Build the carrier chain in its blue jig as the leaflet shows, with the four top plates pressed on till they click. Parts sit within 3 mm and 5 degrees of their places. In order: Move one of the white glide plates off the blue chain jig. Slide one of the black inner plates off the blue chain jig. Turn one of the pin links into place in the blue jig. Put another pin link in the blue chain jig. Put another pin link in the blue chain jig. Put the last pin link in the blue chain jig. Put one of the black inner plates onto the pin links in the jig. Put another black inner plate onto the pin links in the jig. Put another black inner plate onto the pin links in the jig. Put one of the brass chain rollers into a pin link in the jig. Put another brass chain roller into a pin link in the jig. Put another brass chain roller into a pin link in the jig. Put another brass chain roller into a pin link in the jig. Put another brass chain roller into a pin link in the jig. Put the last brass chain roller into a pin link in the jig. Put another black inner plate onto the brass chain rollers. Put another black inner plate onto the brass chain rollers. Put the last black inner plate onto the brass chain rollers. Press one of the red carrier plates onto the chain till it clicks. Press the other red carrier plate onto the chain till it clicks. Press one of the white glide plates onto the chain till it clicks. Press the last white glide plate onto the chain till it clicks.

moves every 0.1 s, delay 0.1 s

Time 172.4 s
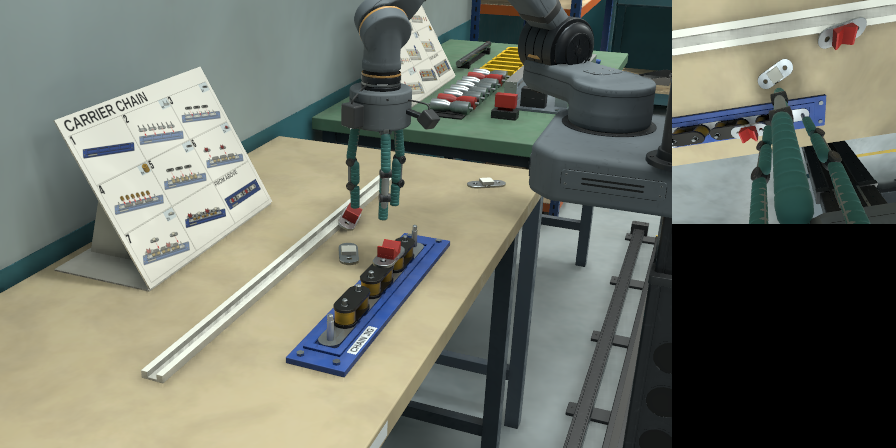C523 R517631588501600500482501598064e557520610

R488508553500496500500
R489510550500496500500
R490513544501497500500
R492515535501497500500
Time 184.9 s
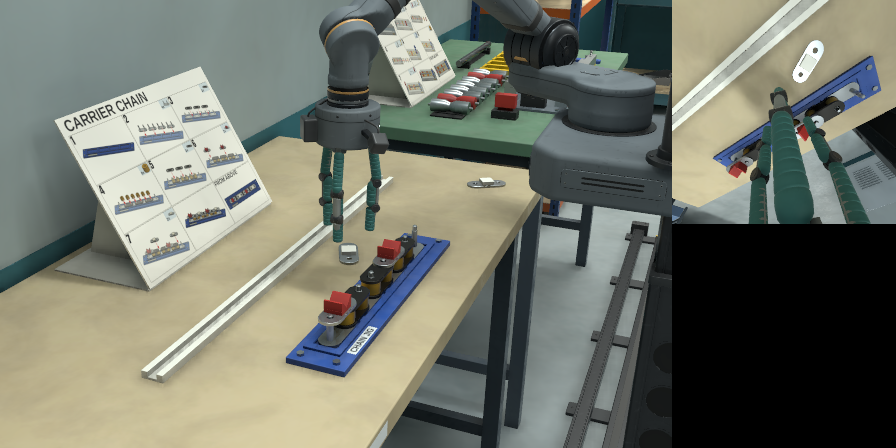C523 R504634570499600500535501594066e547529596

R501523544500510499500
R501525532500509500500
R501524520501507500500
R501518509501505500500
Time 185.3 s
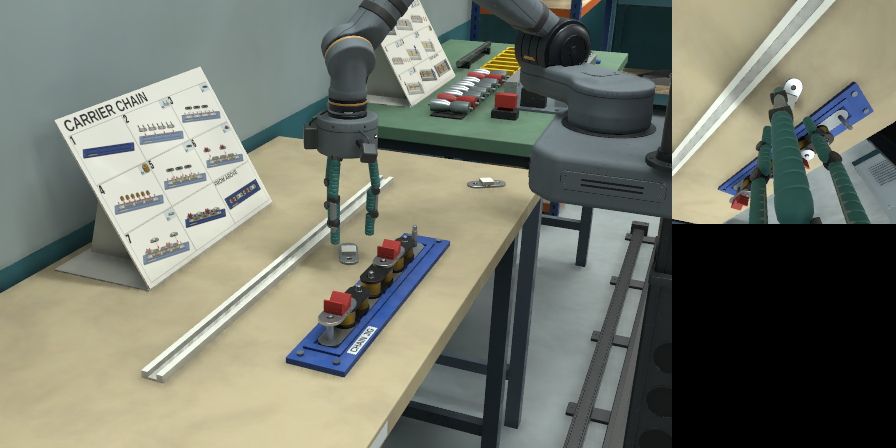C523 R505646585500600500548500588066e546533604

R499512504
R500506501500501501500
hold
hold
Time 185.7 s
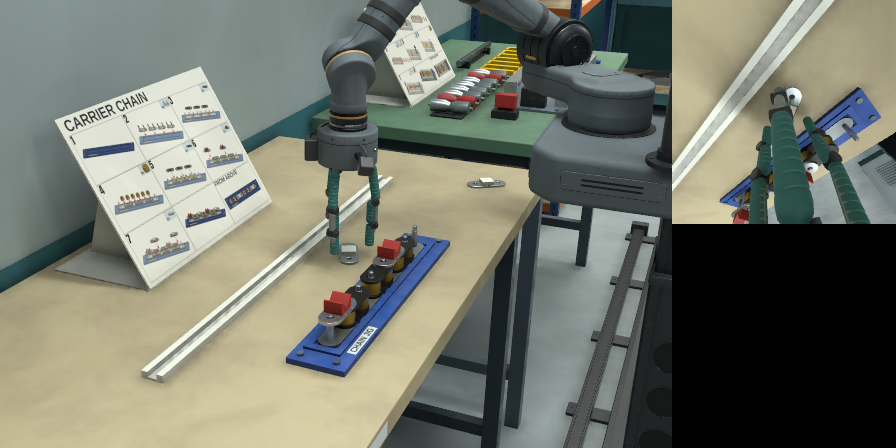C523 R505648586499600500549501587066e545534604

hold
R498506502501500499500
R496511503501501499500
R497512502
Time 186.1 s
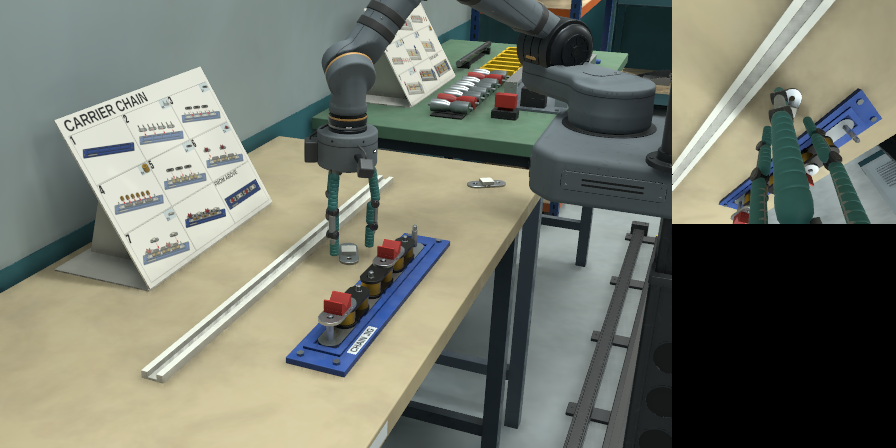C523 R504650586500600501550499587066e543536603

R499509500
R500505500
hold
hold
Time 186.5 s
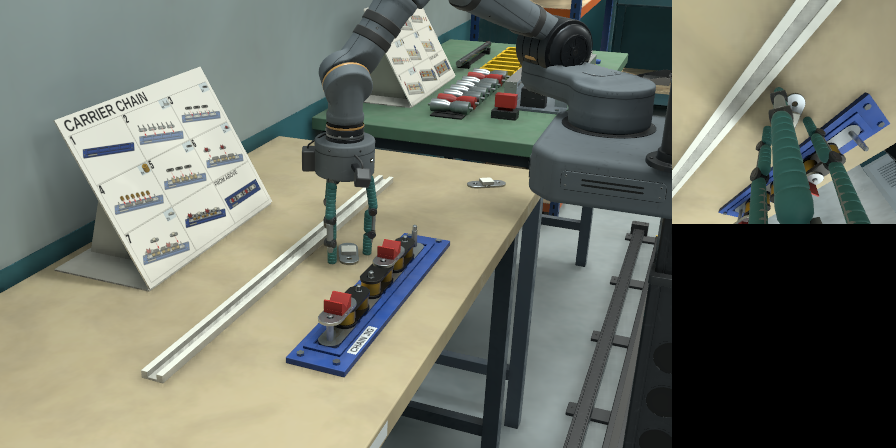C523 R504653586500600501550499587066e542538603

hold
R501500500500500500460
R501500500500500500460
R500500500500500500460
R500500500500500500460
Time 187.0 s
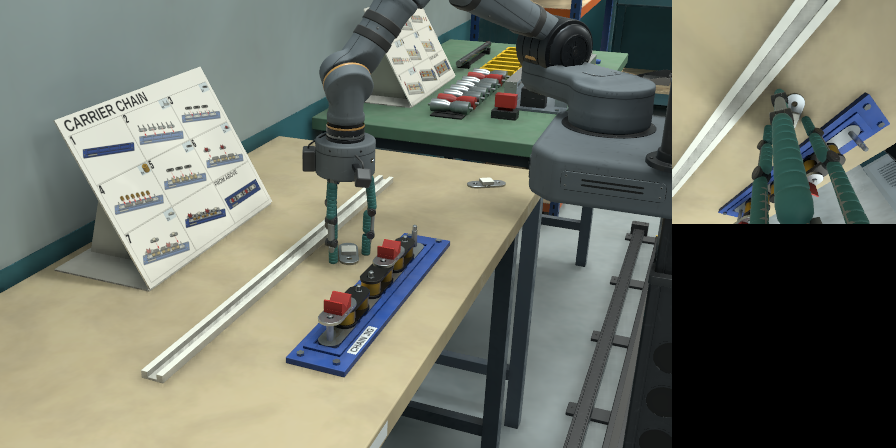C523 R504653586500600501550499586053e542538603

R499500500500500500460
R499500500500500499490
R500500500500500500490
R500500500500500500490
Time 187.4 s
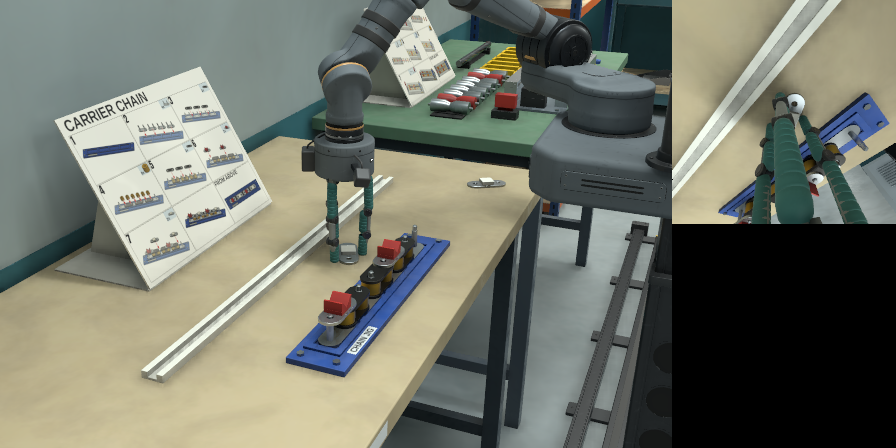C523 R504653586500600501550499586049e542538603

R501498500
R503488499500503500500
R507476499500507500500
R520467497500512500500
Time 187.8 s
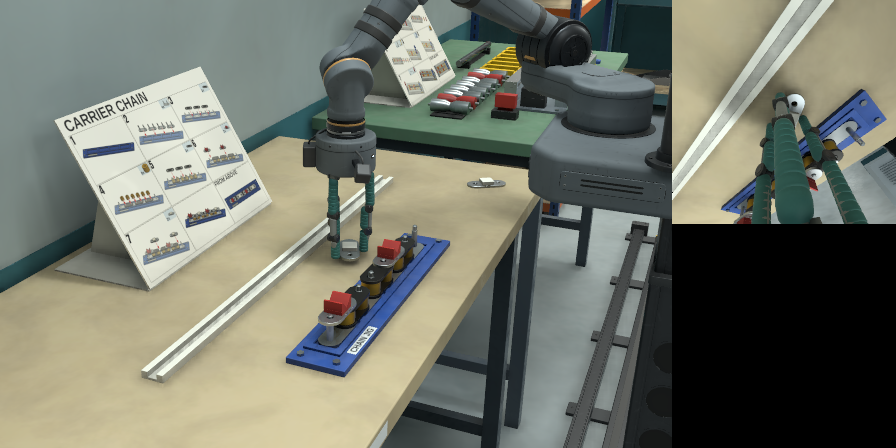C523 R506648586500600501554499584049e545534604

R533464496500516500500
R541469494500517500500
R542478494499517499500
R536490495499515498500
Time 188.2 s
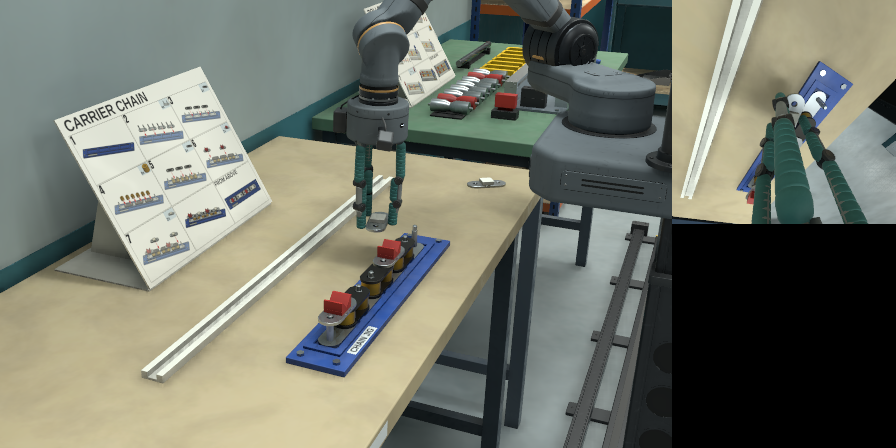C523 R523634583499600500575501566049e560522605

R528500497500512498500
R517506498500508498500
R508508499500505499500
R502506500
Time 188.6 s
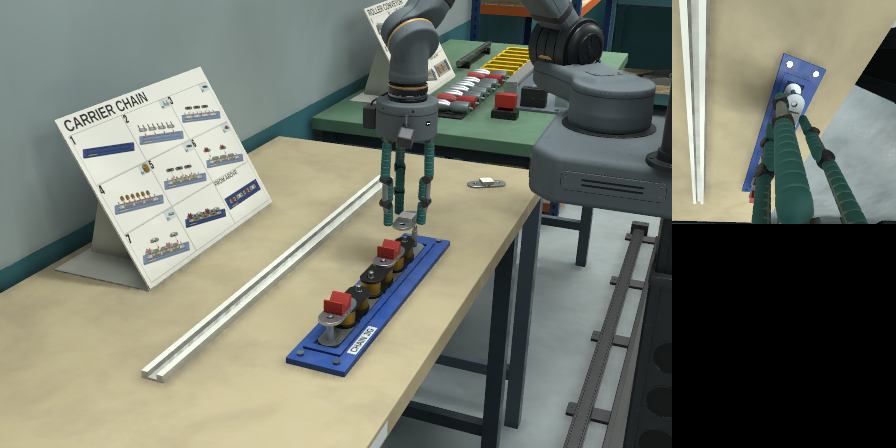C523 R530636583500600500581500558049e564521605

hold
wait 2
R500500499
R501501499500501500500
R502502499e505504500
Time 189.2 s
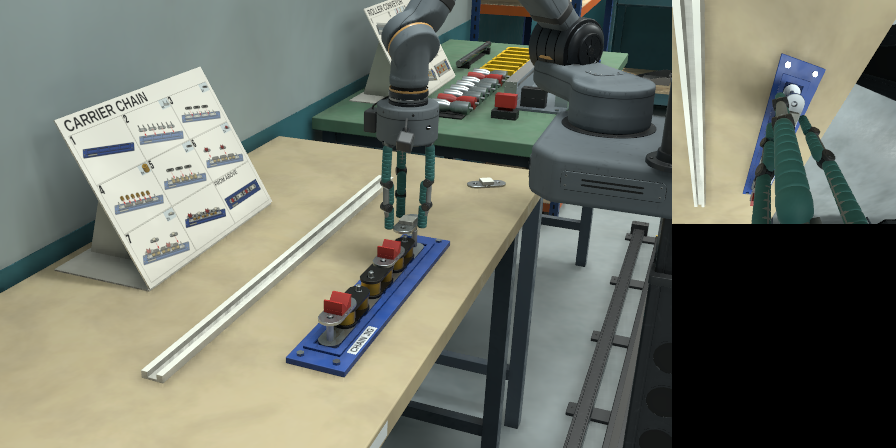C523 R530637583500600500582500557049e564522605

R503502499e503503499
R502502499e501502499
R500504500e499503499
R500505500e498502499
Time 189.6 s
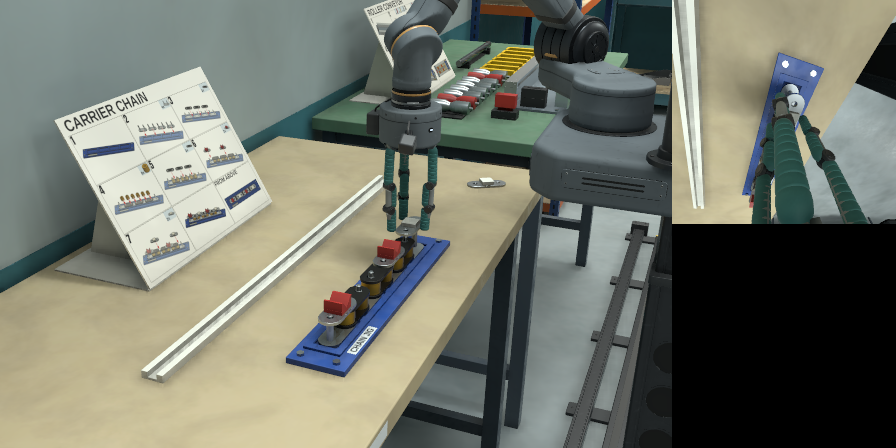C523 R530638582500600500582500557049e565523604

R500505500
R500505500
R500505500
R500505500
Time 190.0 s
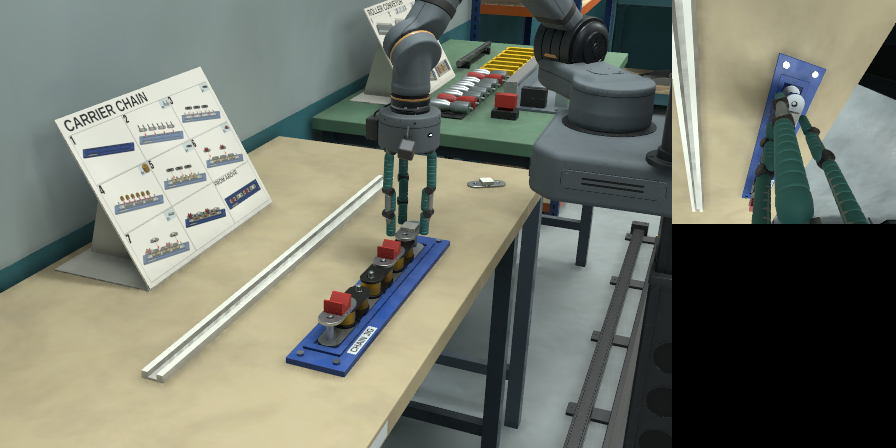C523 R530640582500600500582500557049e564524604

R500505500
R500506499
R500508499
R500511500
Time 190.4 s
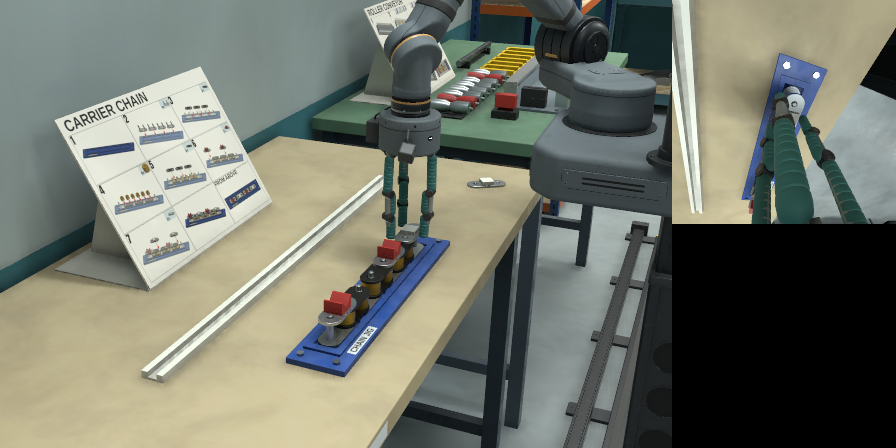C523 R530641582500600500582500557049e563524603

R500513500
R499500499
hold
hold
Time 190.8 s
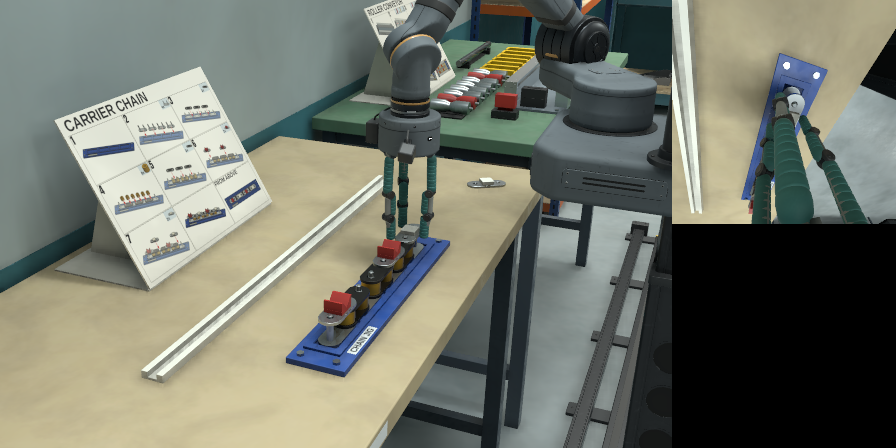C523 R530641582501600500582499557049e563524603

R500500499
hold
hold
R500500500
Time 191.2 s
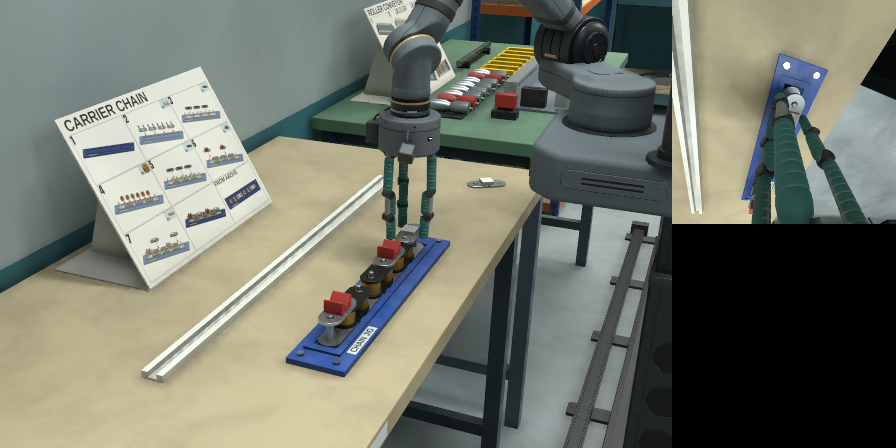C523 R530641582501600500582499557049e563524603

hold
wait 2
R500500500500500500517
hold
hold
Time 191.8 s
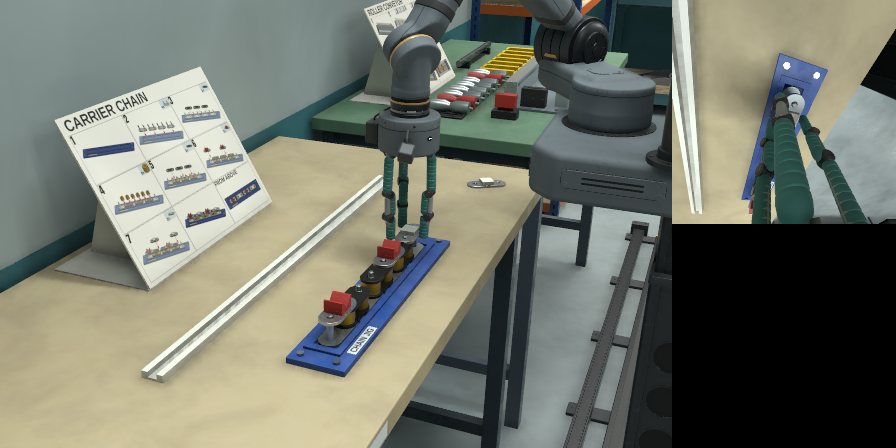C523 R530641582501600500582500557051e563524603

hold
hold
hold
R500499500
R501491501500499500500
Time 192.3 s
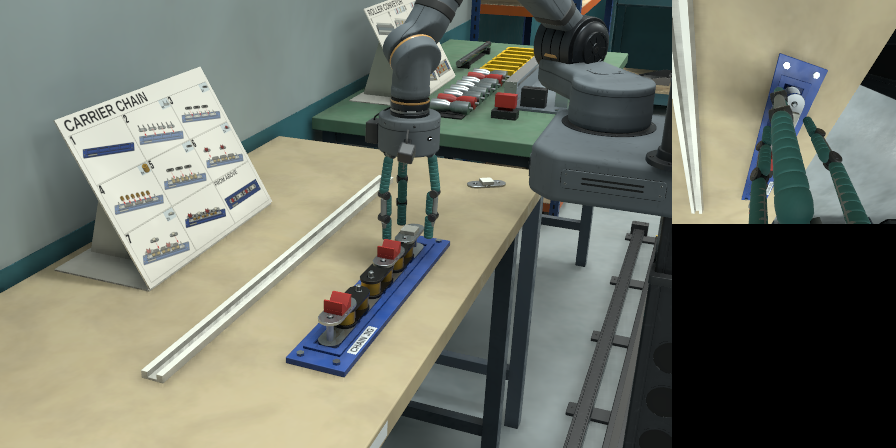C523 R530641582501600500582500557066e563524603

R502480503500497500500
R509477516500492500500
R517482532500487500500
R523489543500485500500
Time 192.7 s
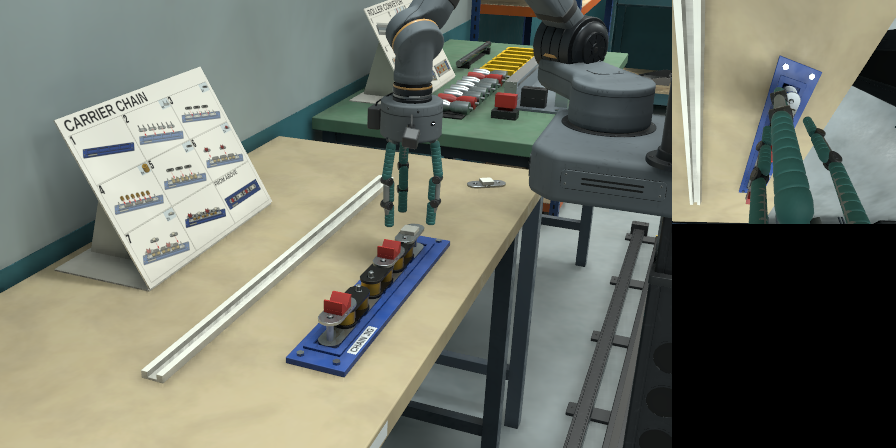C523 R534633589500600500575500566066e570517610

R525494546500485500500
R525497547501486500500
R524499547501486499500
R524501546501486499500
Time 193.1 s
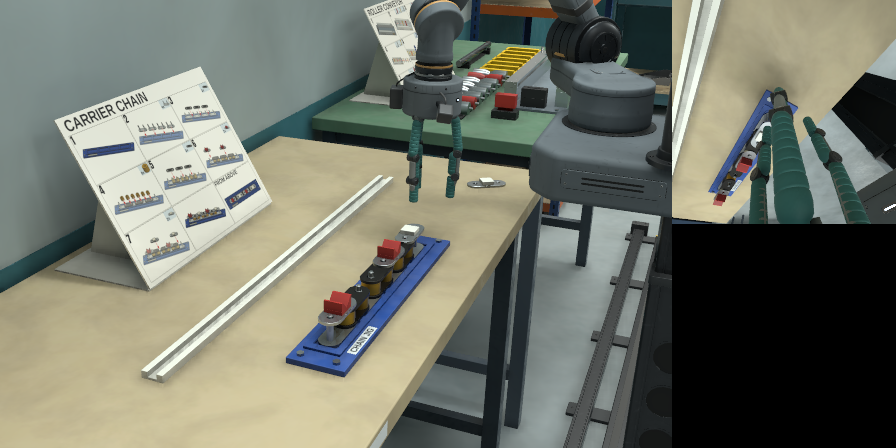C523 R546631609500600499559501581066e581512621

R524502547501486499500
R525502547501486499500
R525503546501487499500
R525505546501487500500e519500520
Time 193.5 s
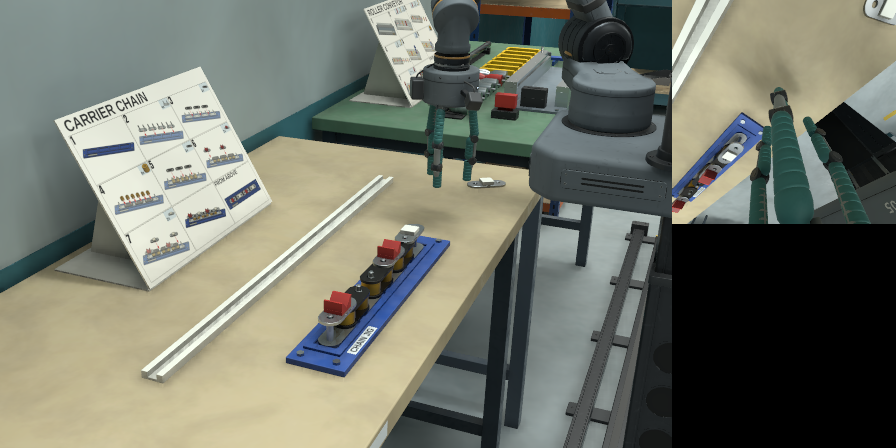C523 R556632626500600499543501590066e589509631

R524506547501486500500e520503520
R525506547501486500500e517503521
R524507547501486499500e512505522
R524509546501486499500
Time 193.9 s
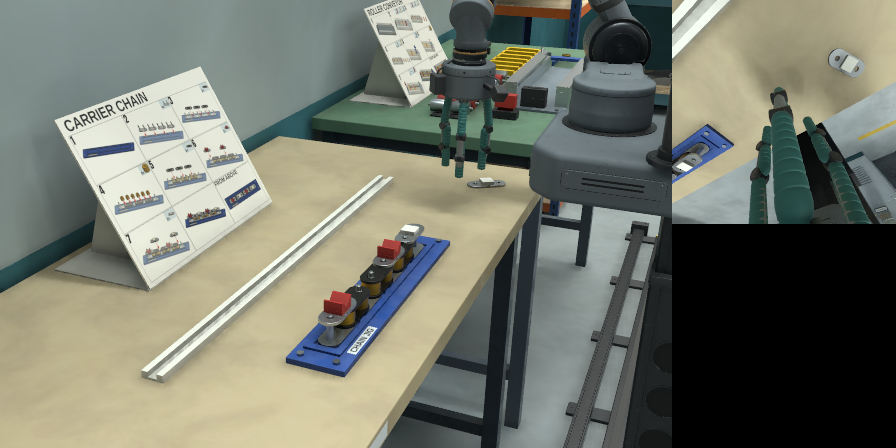C523 R567634646500600499524501597066e596511640

R524511546502486500500
R524513544502486500500
R522515541501486499500
R517517534501488499500
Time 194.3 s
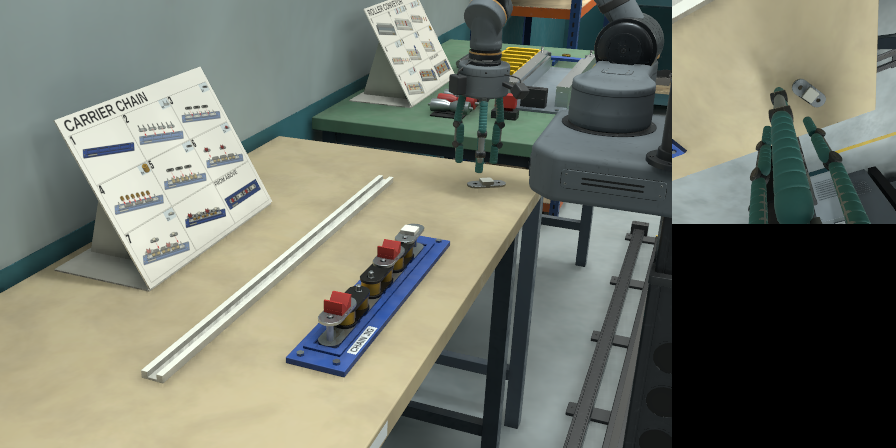C523 R579640667500600499500501600066e600514652

R512517526501489500500
R507514515502492500500
R503511507502495500500
R501507502501497500500
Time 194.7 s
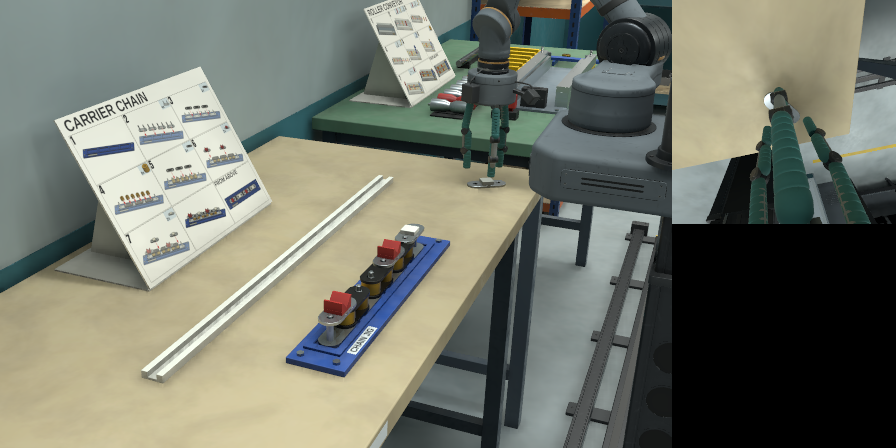C523 R582646674500600499489501599066e599519659

hold
hold
hold
R499506500
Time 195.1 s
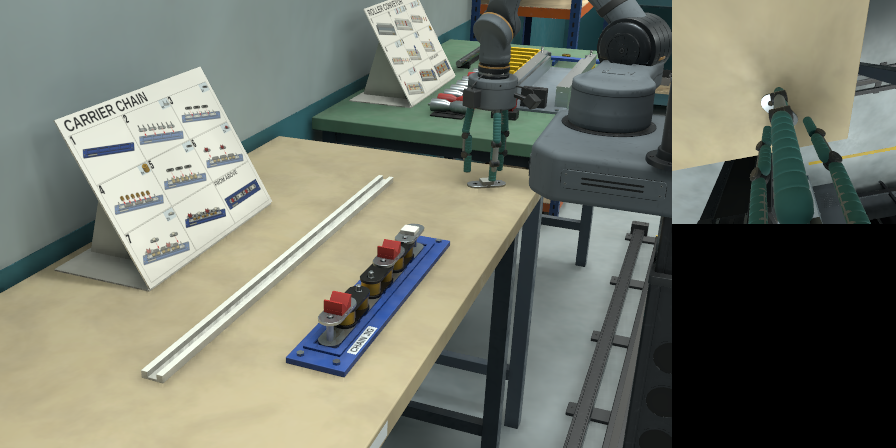C523 R583647674500600500487500599066e599519659

R499512500501501501500
R500513500
R501509500
R500505500
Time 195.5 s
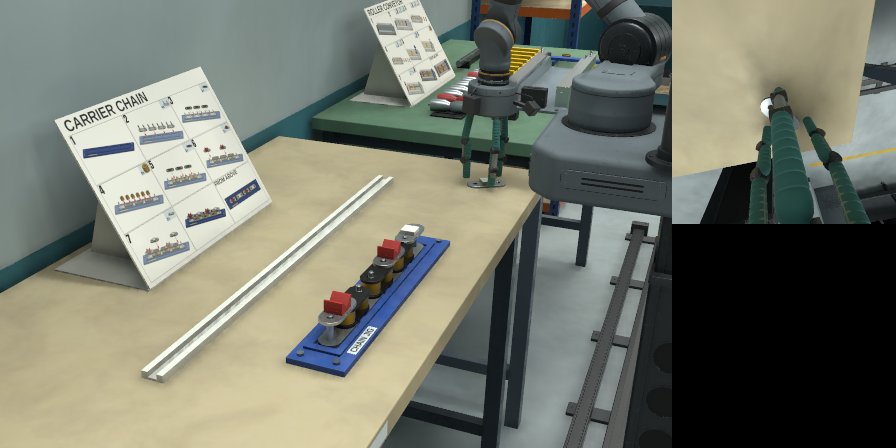C523 R583652674500600501488499599066e597523661

hold
hold
hold
R501500499500500500460
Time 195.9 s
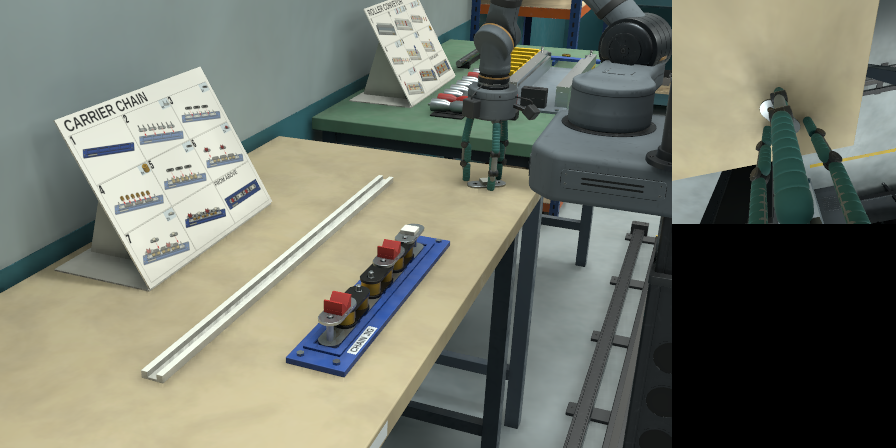C523 R582653674499600501487499599066e596523661

R500500500500500500460
R500500500500500500460
R500500500500500500460
R500500500500500500460
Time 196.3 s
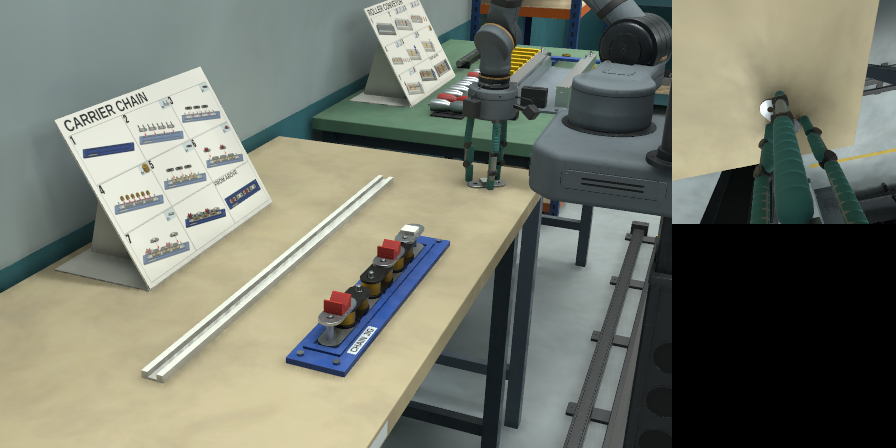C523 R583653674499600501487499599050e596523661

R500500500500500500490
R500500500500500500490
R500500500500500500490
R500498499500499500500
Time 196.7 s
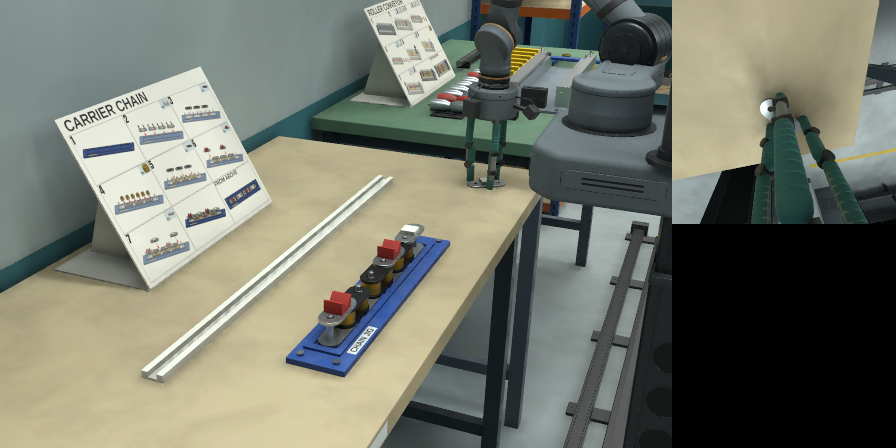C523 R583653674499600501487499599049e596523661

R498487497500497500500
R495476492500495500500
R489471478500493500500
R482472465500491499500
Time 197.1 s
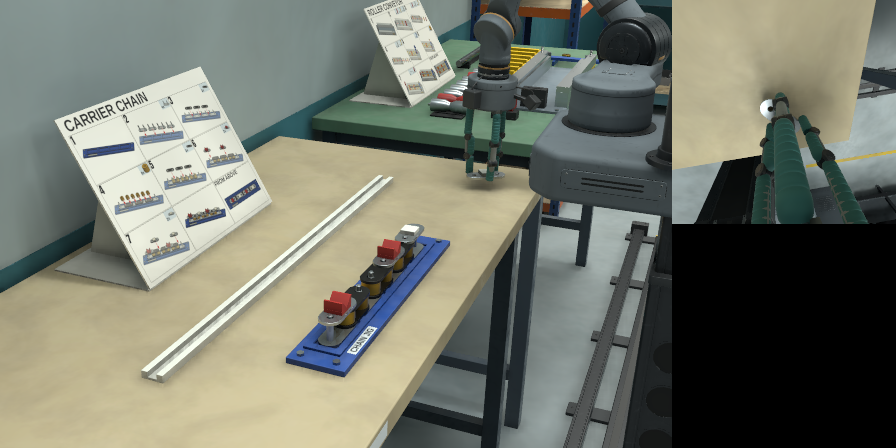C523 R579642668499600501479499598049e599516655

R478477457500490499500
R476483454499490499500
R476486453499491500500e498494470
R476488452499491500500
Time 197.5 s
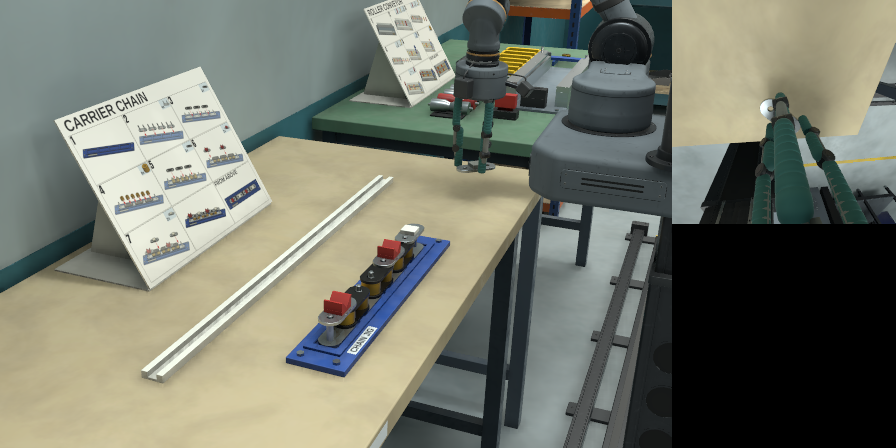C523 R570636652500600502467498594049e597511641

R477489450498491500500
R475491451498491500500
R474493452499491500500
R475493451499491500500
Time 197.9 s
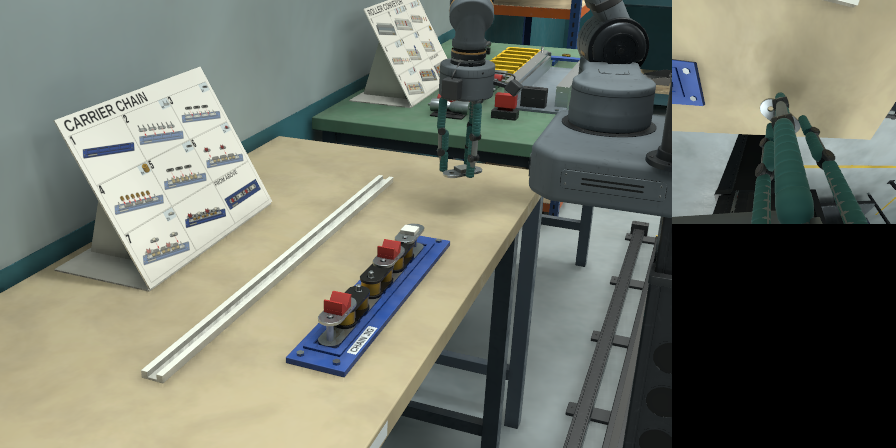C523 R559632631500600502454498589049e592509631

R476494450499491500500
R476495451498491500500
R475495451498491500500
R475496451499491500500
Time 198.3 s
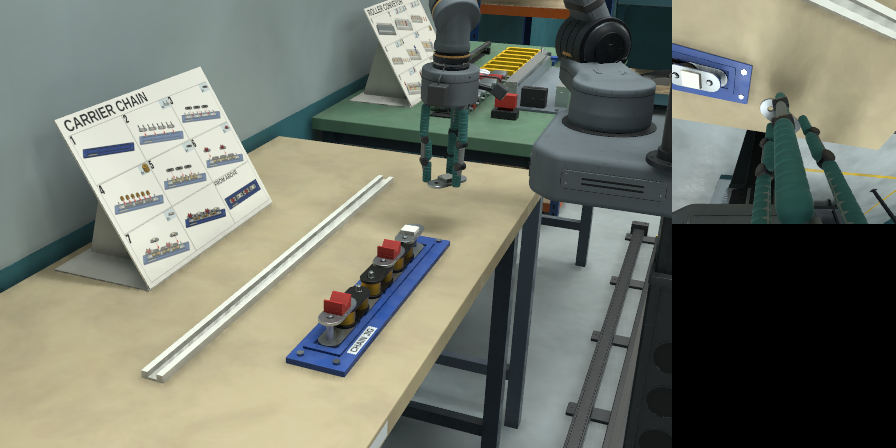C523 R547629608500600501441499581049e584510622

R476497451500491501500
R476497452499491501500
R476498452499491500500
R475499452499492500500
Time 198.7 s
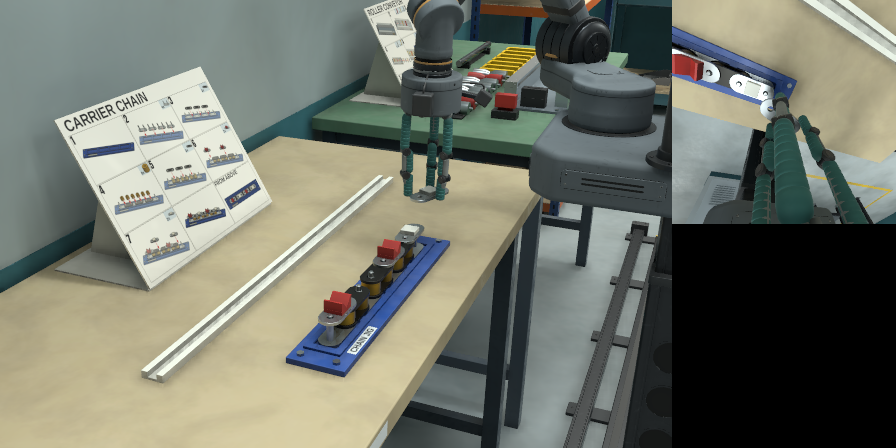C523 R538628590501600501432499574049e573513611

R475500452499491501500
R476500452499491501500e480515473
R476501452499491501500
R476502453499491501500
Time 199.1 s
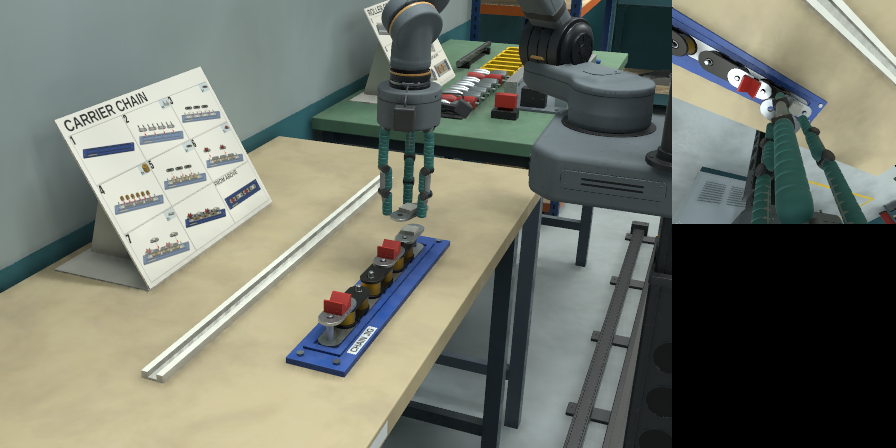C523 R527628569501600501423500564049e562520598

R475504452499491501500
R476506453500491501500
R477507455500491501500
R479509458499491501500
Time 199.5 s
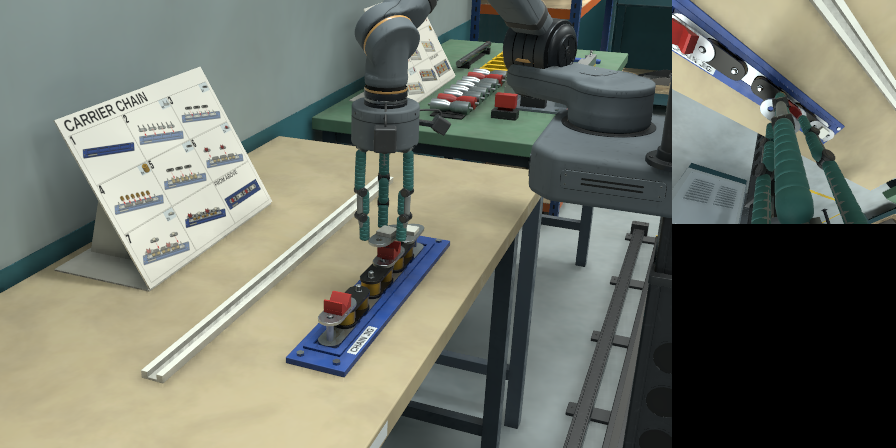C523 R516630549501600501415500553049e551527584

R482512465499491501500
R486514474499493501500
R492512485499495501500
R496510494499496501500
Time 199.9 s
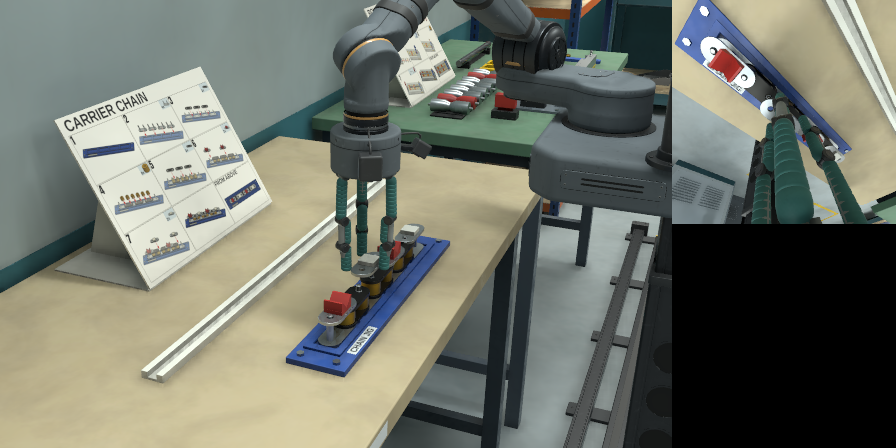C523 R510636537501600501410500543049e544534574

R499505499
R500502500
hold
hold
hold
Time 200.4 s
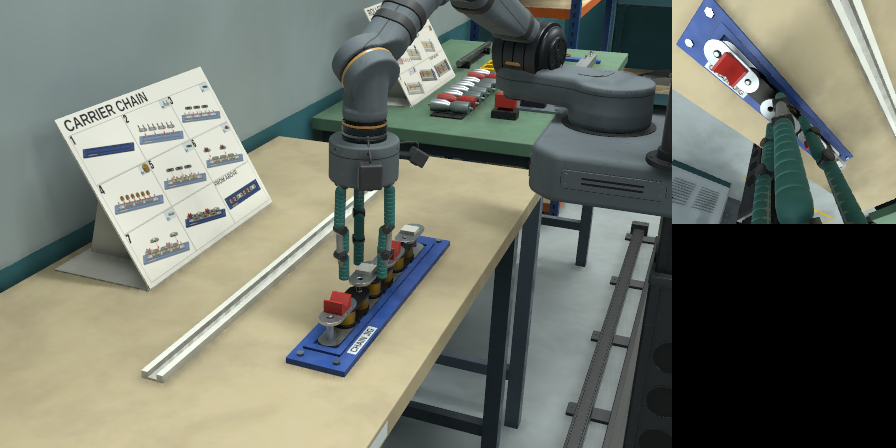C523 R509637537500600500409500542049e544535574

R499501501
R498503501500501500500
R499504501
R500505500
R500505500
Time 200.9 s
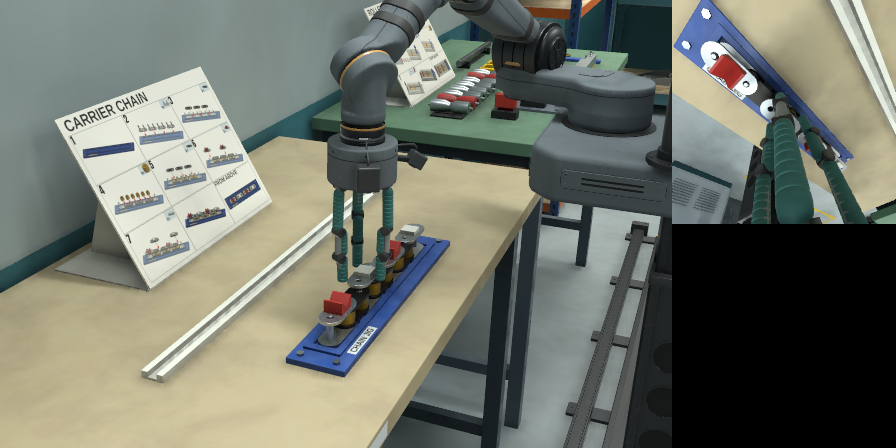C523 R509639537500600500410500543049e544536573

R500505500
R500504500
R500504500
R500505500
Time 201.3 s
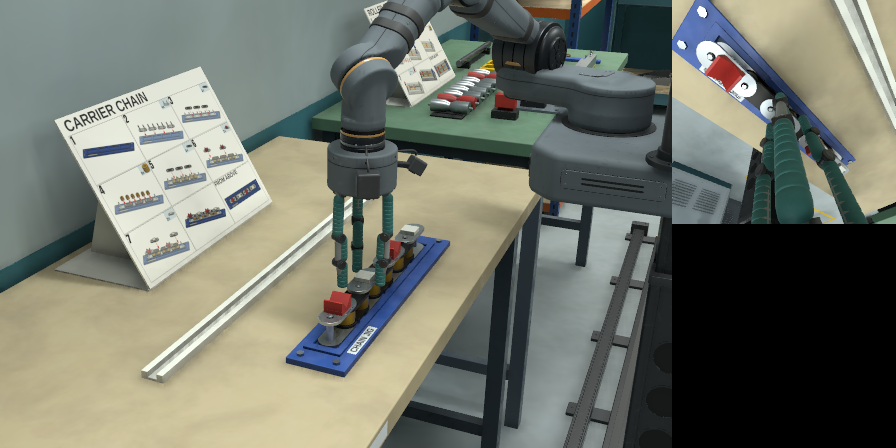C523 R509641537499600500410499543049e543537573

R500507500
R500509500500500499500
R500511500
R500513500
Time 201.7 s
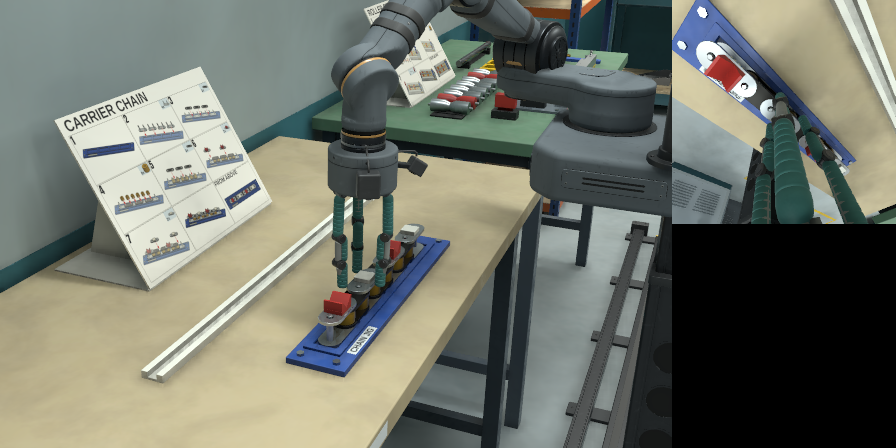C523 R509641537500600500410500543049e543537573

R500514500
R499501499
hold
hold
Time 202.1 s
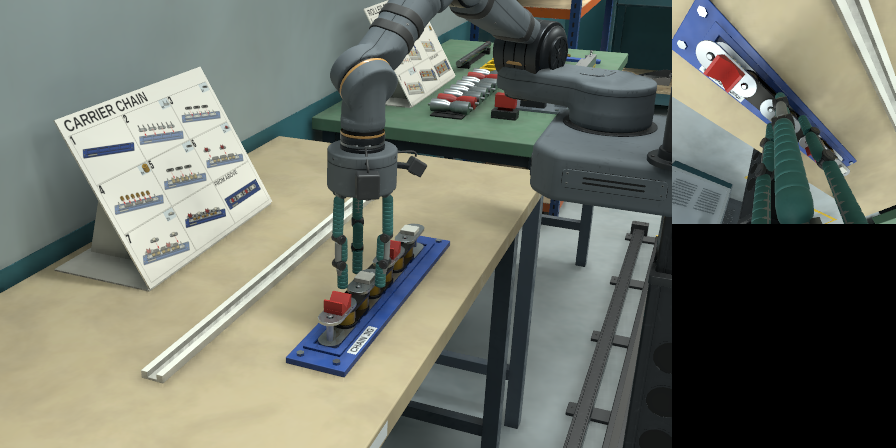C523 R509641537500600500410500543049e543537573

R500501500
hold
hold
R500500500500500500500
hold
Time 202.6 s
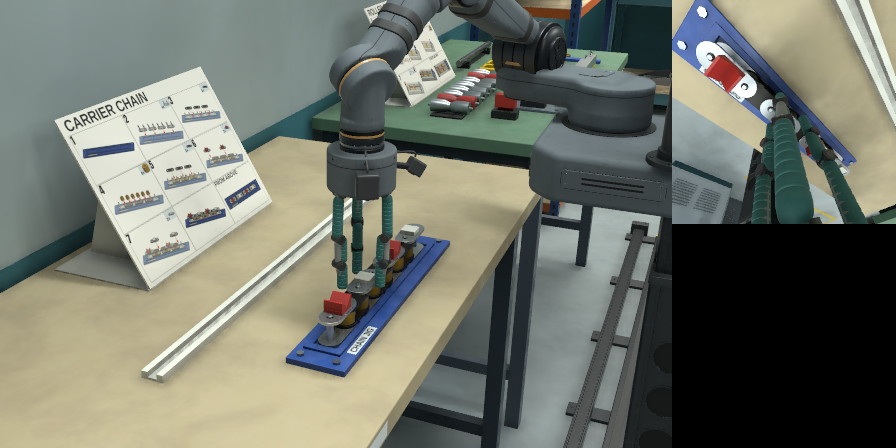C523 R509641537500600500410500543049e543537573

hold
hold
R500500500500500500521
hold
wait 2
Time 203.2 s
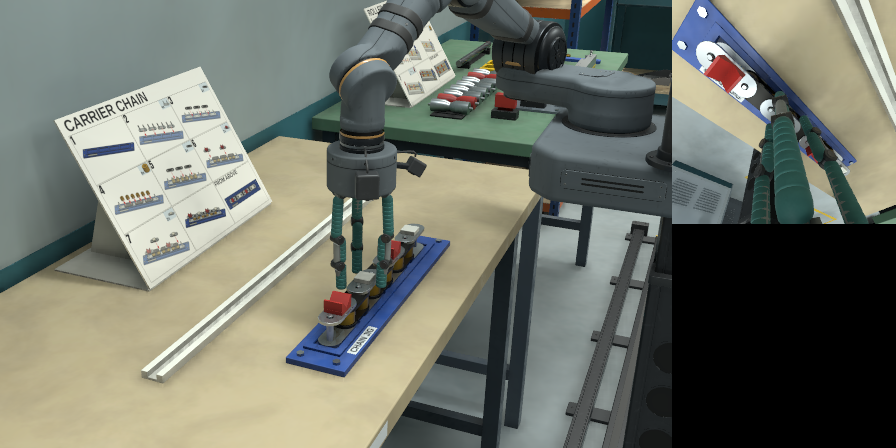C523 R509641537500600500410500543060e543537573

hold
hold
R500498500
R500488500
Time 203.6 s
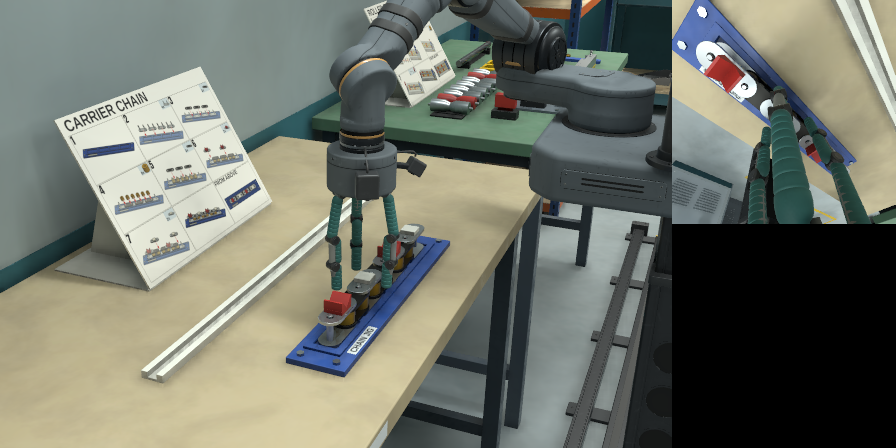C523 R509640537500600500410500543070e543537573

R500475500501500500500
R500464501
R500459500
R500457500
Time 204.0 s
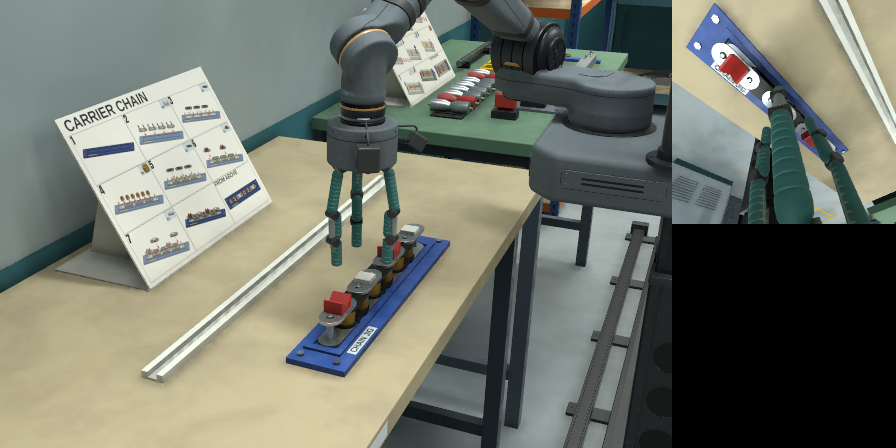C523 R509624537500600500410500543070e546529576

R500458500
R500463500
R500470500
R500478500
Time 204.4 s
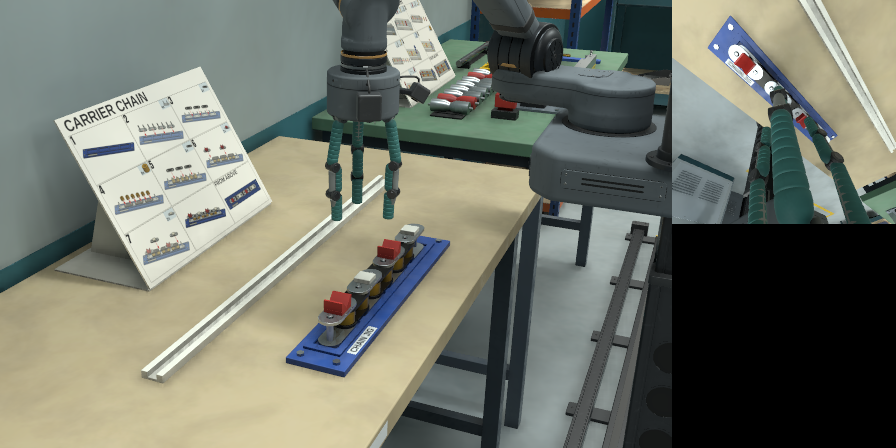C523 R509609537500600500410500543070e548522578

R500485500
R500493500
hold
hold
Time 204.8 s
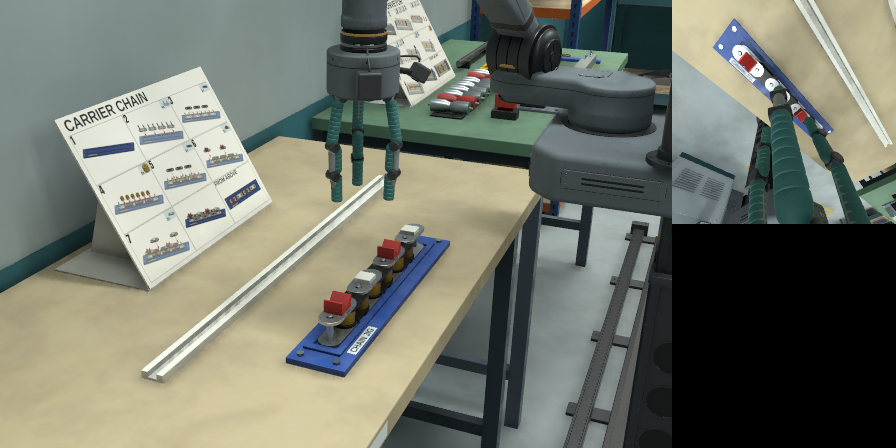C523 R509607537500600500410500543070e548521578

hold
hold
hold
hold
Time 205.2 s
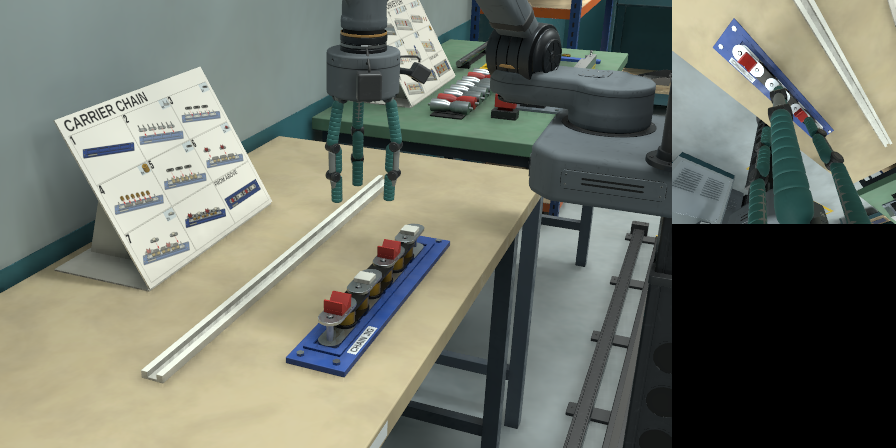C523 R509607537500600500410500543070e548521578

hold
hold
hold
hold
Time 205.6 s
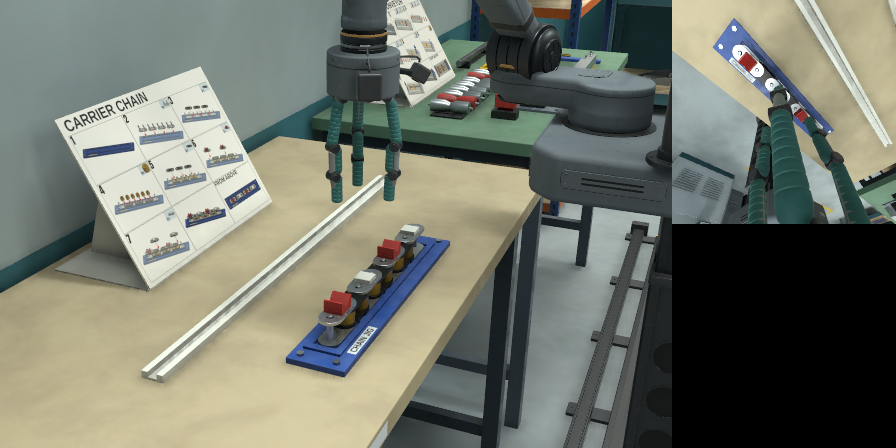C523 R509607537500600500410500543070e548521578

done
